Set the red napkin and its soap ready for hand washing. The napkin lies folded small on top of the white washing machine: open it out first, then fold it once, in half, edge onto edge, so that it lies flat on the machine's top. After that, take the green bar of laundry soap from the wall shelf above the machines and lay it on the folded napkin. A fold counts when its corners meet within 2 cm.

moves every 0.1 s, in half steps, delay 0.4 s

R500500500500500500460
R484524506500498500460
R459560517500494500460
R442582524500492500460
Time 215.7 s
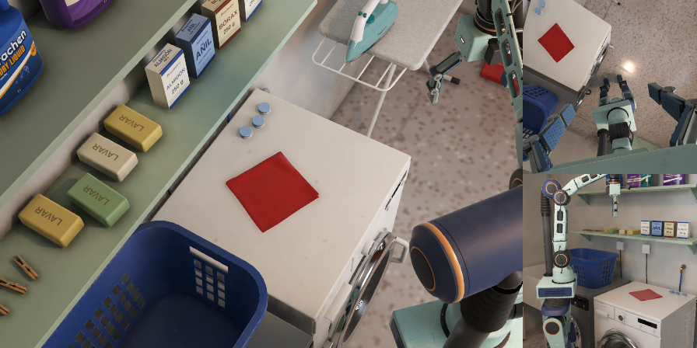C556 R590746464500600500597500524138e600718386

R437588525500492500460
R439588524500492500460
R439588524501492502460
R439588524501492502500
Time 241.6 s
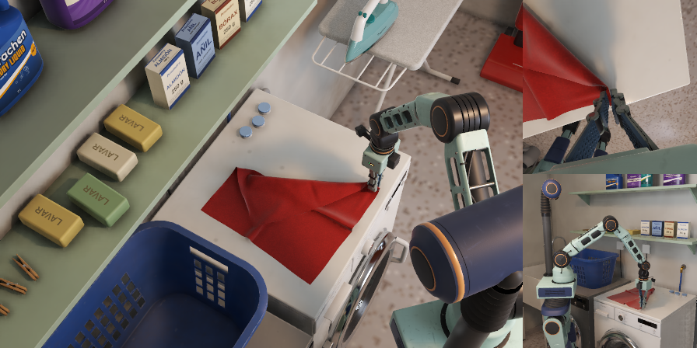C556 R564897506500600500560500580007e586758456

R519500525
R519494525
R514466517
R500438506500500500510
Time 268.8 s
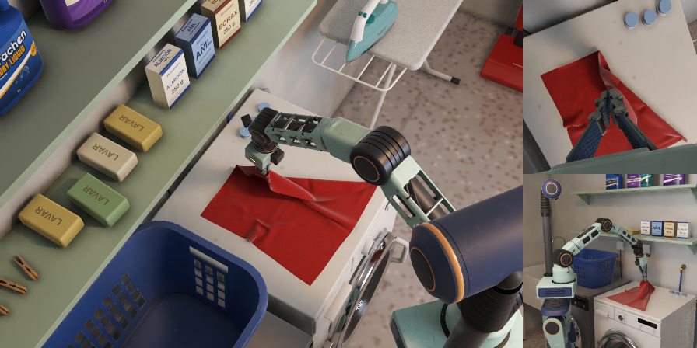C556 R485871507493596526560483578001e546761437

R505498551513468491500
R506510550515470490500
R506520550513470491500
R506526550512470490500
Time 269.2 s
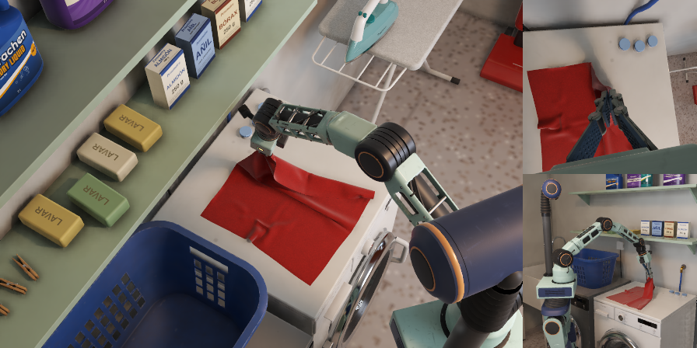C556 R486865518492593535540471587001e548760438

R506532550511470488500
R506540550512470490500
R506546550513468494500
R508552552515468495500
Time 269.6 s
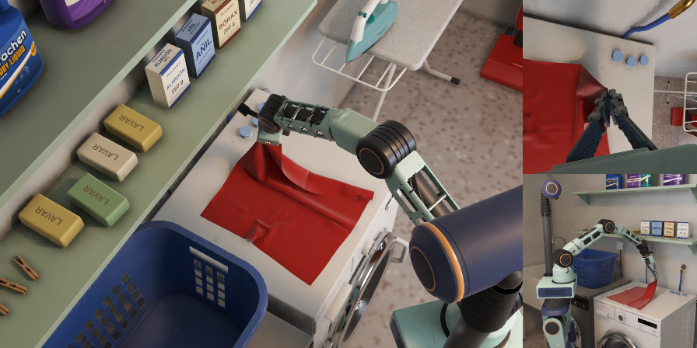C556 R488867529490590542517460590001e549764442

R508556552516468497500
R509560553516468497500
R508554546513472497500
R505532524507484499500
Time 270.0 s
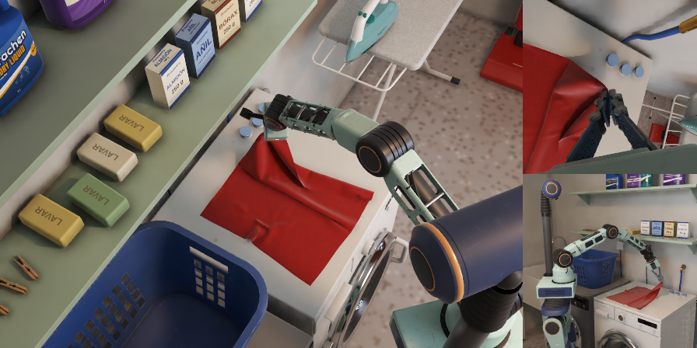C556 R489875540486587547493452587001e551773449

R501508507504494502500
hold
hold
hold
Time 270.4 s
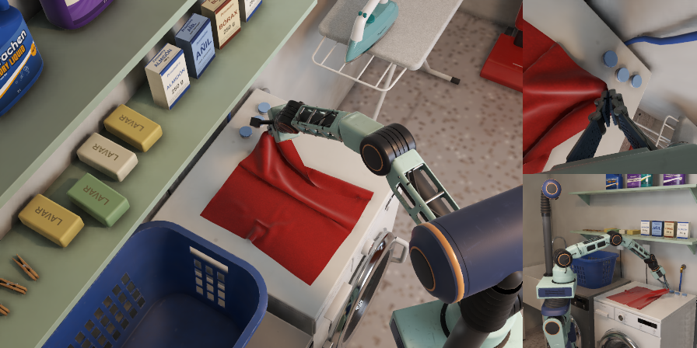C556 R491888550478583551472444578001e554784456

R502502499
hold
hold
hold
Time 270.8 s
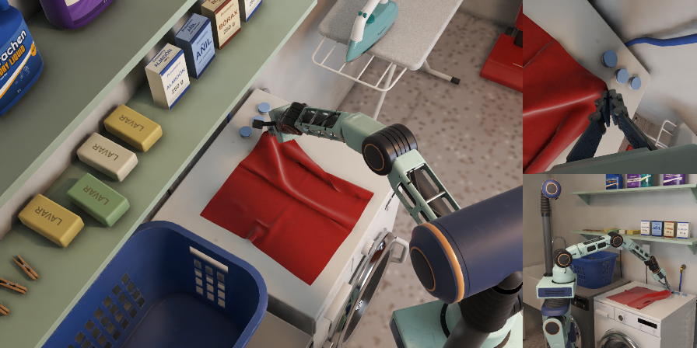C556 R491888551476582552470443576001e555784457

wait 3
R505514515502494499500
R509528529506486498500
R515536535506484498500
R512532532507484499500
R511530531507484499500
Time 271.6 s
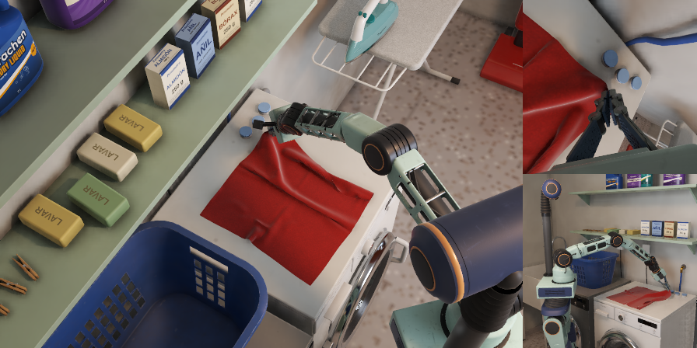C556 R491889551476582552470443576001e555784457

R509530529507486499516
R507514520504492499500
R504496507
R504492505
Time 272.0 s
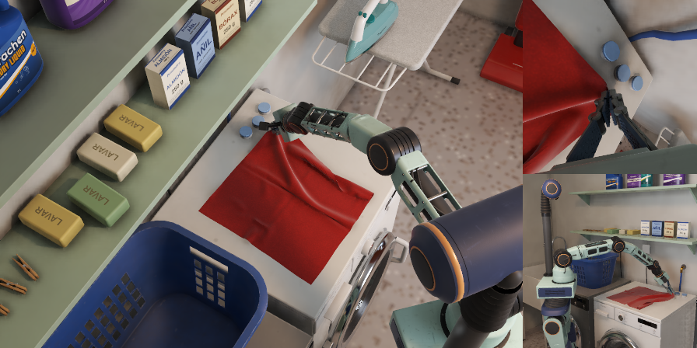C556 R493896558471580552460440570001e561796462

R508498512
R509500516
R506494516
R505466512
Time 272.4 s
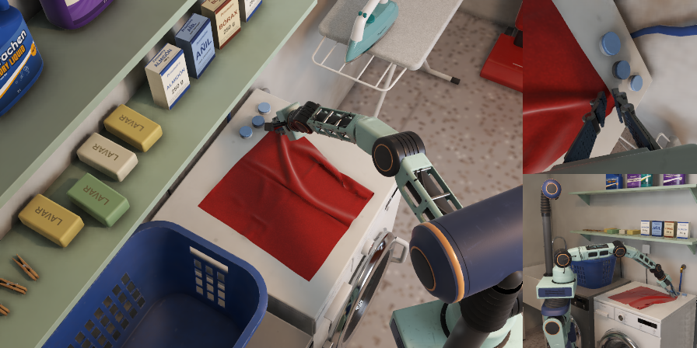C556 R495898561469579553456439566017e563799464

R507440502500502500510
R521442479493512501500
R543468452484524500500
R554484440480530501500
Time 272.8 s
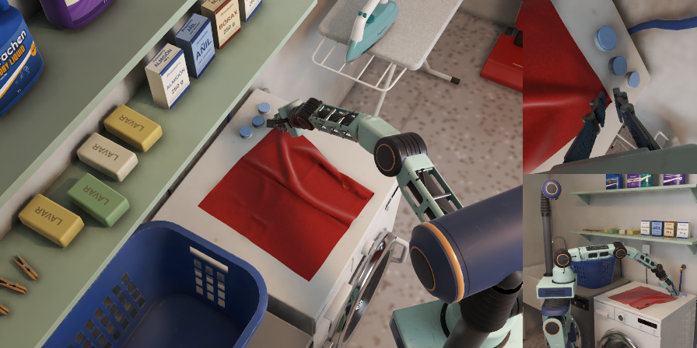C556 R496897564469579553456439566017e564801465

R557484437480532501500
R556486436480532501500
R554488437479532500500
R555492439479532500500
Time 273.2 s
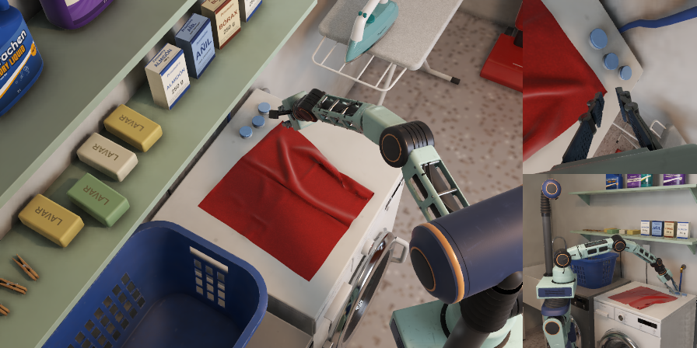C556 R501888560474582551463442573027e566787463

R555496439479532500500
R557500440479532500500
R557502440479532500500
R556504443479530500500
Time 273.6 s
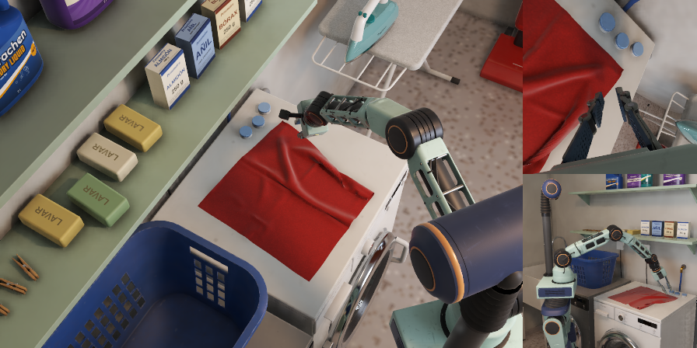C556 R513884547483588545482453586027e567771457

R558506442479532500500
R556508443480532501500
R554508443482530500500
R556508443479530500500
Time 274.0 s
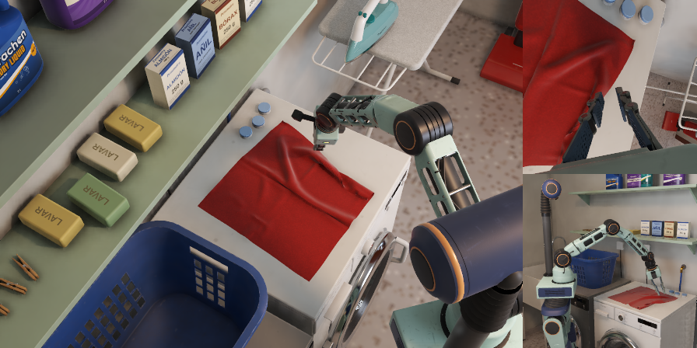C556 R525883534492593535504466594027e569762453

R556508443479530500500
R558508442480532501500
R556506443480532501500
R556506443480530501500
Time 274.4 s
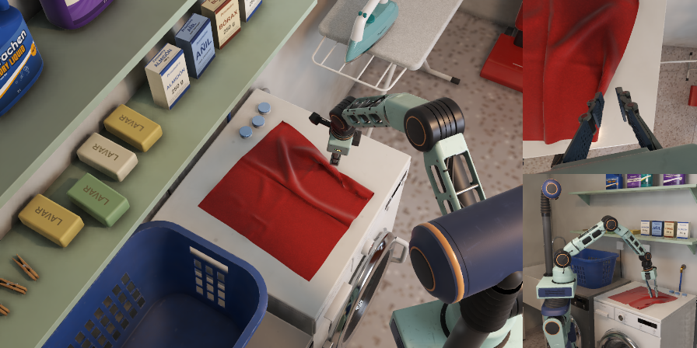C556 R538885522498597522527479594027e573756451

R552506447482528500500
R532504467487518501500
hold
hold
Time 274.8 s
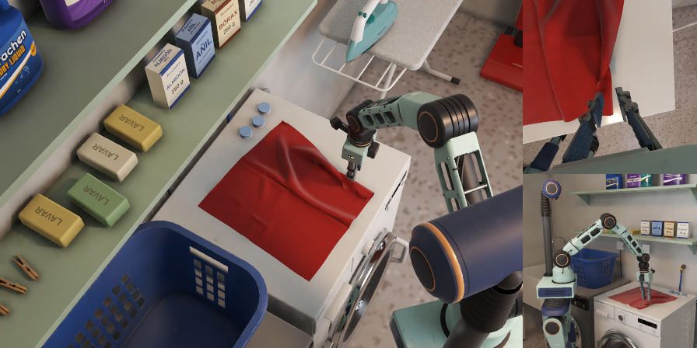C556 R550886509500600508548492587027e579752450

hold
R496518495502500499494
R492534494
R491542492502500499500
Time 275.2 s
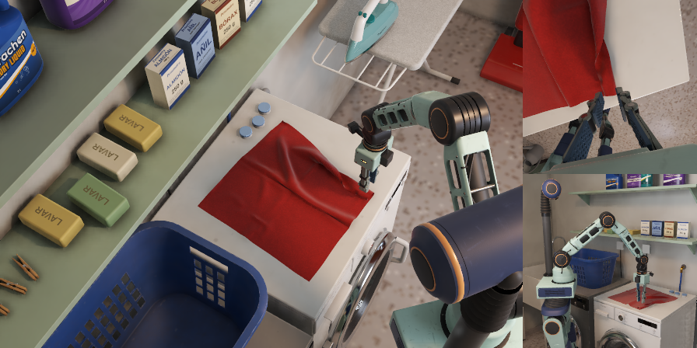C556 R557887502500600500560500580027e584751450

R492538494
R495524494502498499500
hold
hold
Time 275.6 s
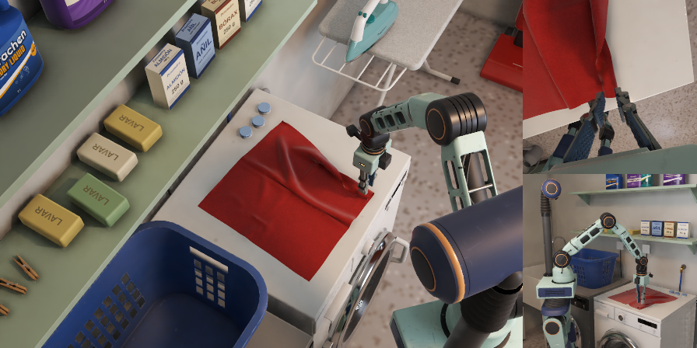C556 R556891501501600500560500580021e582753451

hold
hold
R502504499
R502508499501502502500
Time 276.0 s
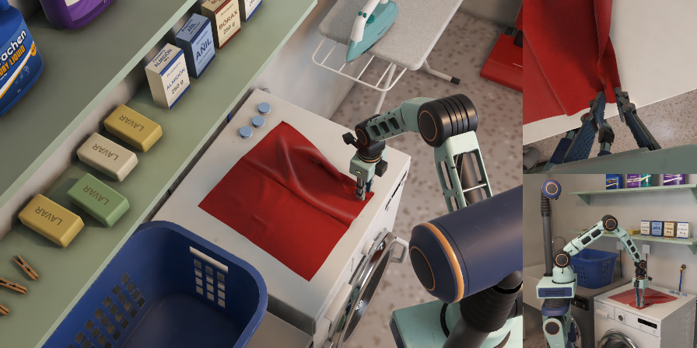C556 R555896500501600501559499580021e579755453

R502512499
R503510500
R503510500498500501500
R502510499
R500510500
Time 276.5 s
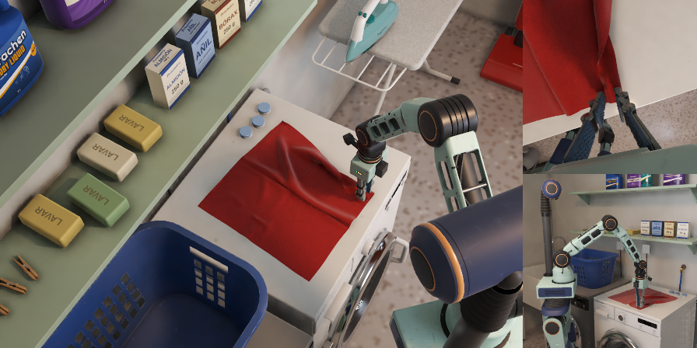C556 R555897500501600501560498580021e579756453

R497508500
R500500500
R500500500
hold
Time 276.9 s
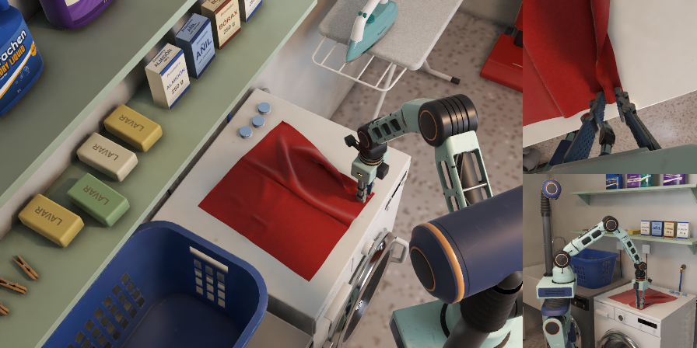C556 R556899500500600501560499580021e580757454

hold
hold
hold
R499502498500500500478
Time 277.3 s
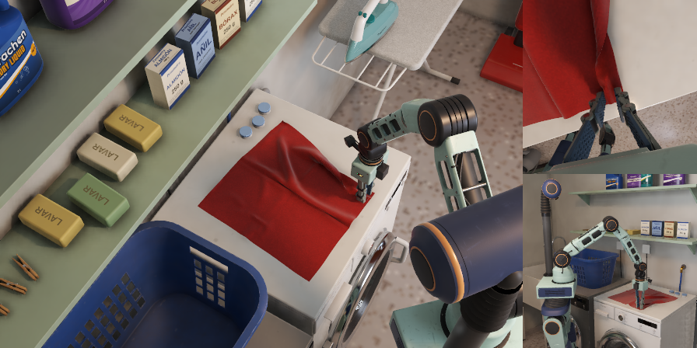C556 R556899500500600501560499580021e580757454

hold
hold
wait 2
R501498502
R505486509
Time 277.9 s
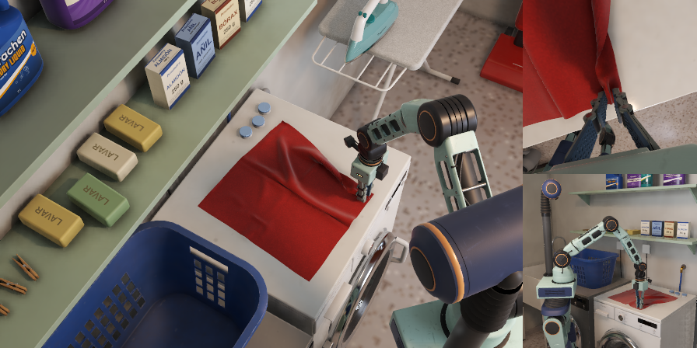C556 R556899500500600501560499580006e580757454

R510474515
R512468516
R512472514
R508480509
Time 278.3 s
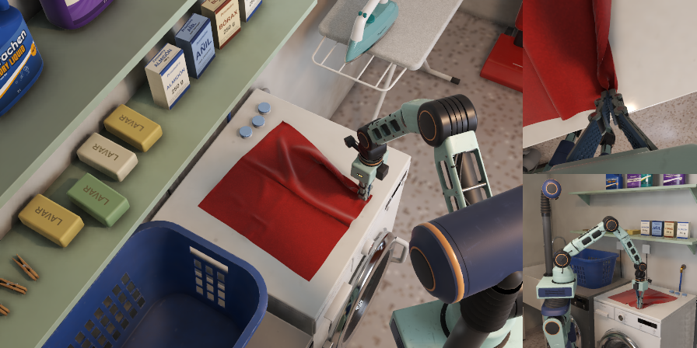C556 R556899500500600501560499580002e580757454

hold
hold
hold
R519498515
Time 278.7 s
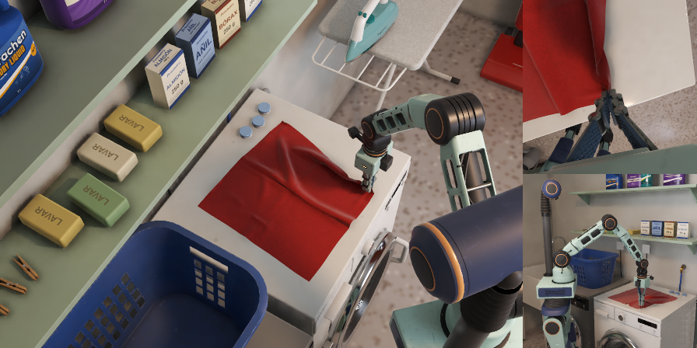C556 R559893503500600501560499580002e583754453

R538498531
R540510534497500500500
R531524526
R527532522
R524530519
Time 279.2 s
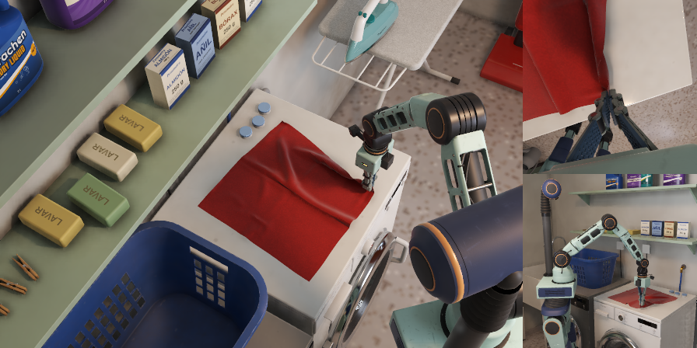C556 R560892504500600501560499580002e584754453

R516520512
hold
hold
hold
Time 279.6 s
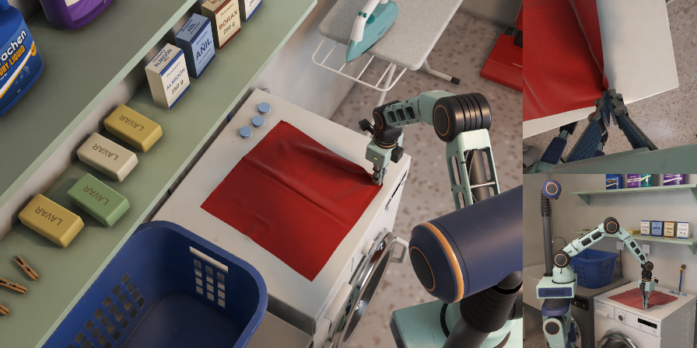C556 R567896511501600499560500580002e588760458

hold
R500500500501498502516
hold
R508500509
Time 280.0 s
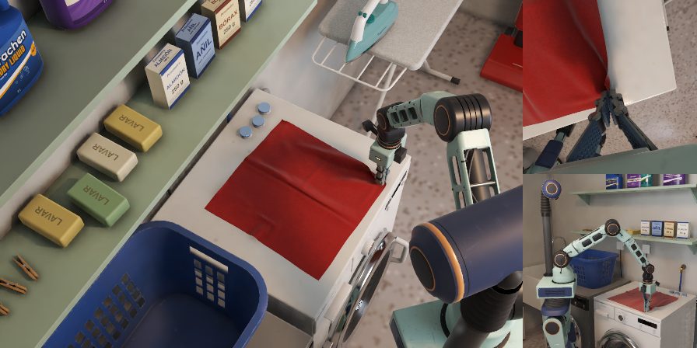C556 R569899512501600500560500580002e589762459

R513500518
R517500522
R517494522
R512466516
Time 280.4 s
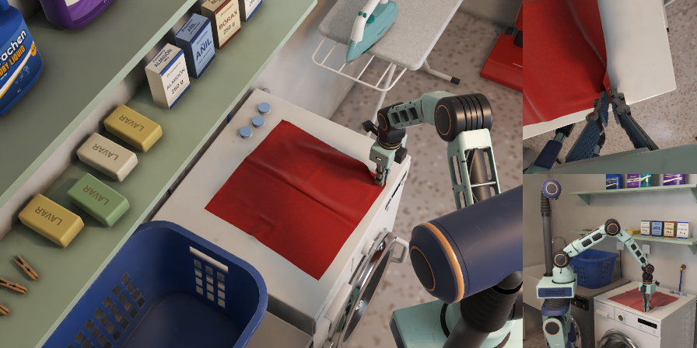C556 R569899512500600500559500580013e589761459

R501440502500500500508
R477450467
R452480433
R439496418
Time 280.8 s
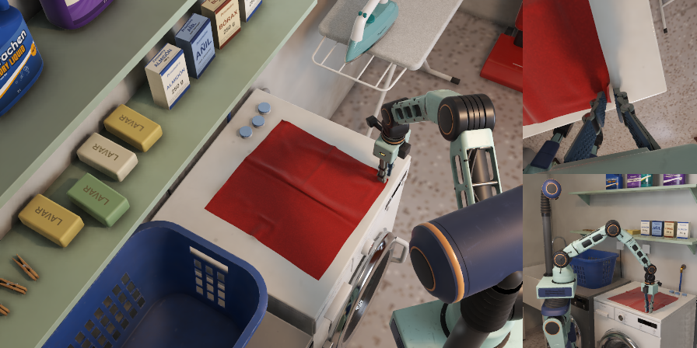C556 R573899516500600500559500580018e592763460

R439496415
R441496414
R443496417
R441496416
